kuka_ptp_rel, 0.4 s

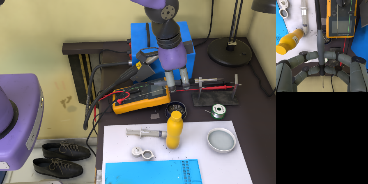R joints -13 29 0 109 -7 28 -72, 571 99 918, 24 0 -97, 1 100 0, 9, tips 18 -13 130, 18 11 130, -18 13 131, -18 -14 131. Torso joints 530. Camera 437 -475 1496, 2 69 -73, 100 -4 -1

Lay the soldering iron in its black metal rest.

PTP_REL {A1 1.33, A2 12.90, A3 -0.08, A4 -19.47, A5 1.86, A6 6.45, A7 -3.26}
GRIP(0.0)
